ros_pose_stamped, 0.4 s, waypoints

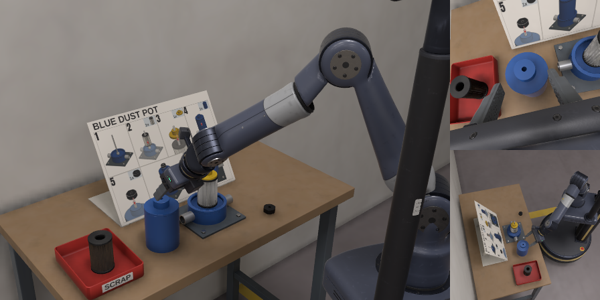R 408 472 182, 58 28 -76, 44 -90 1, 68. Camera -720 712 866, 85 -28 -45, -31 -95 2
pose: {position: {x: 0.4081, y: 0.4722, z: 0.1821}, orientation: {x: -0.914, y: -0.213, z: -0.337, w: 0.074}}
gripper: {position: 0.0682}

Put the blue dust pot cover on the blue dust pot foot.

pose: {position: {x: 0.4446, y: 0.4889, z: 0.1360}, orientation: {x: -0.914, y: -0.213, z: -0.337, w: 0.074}}
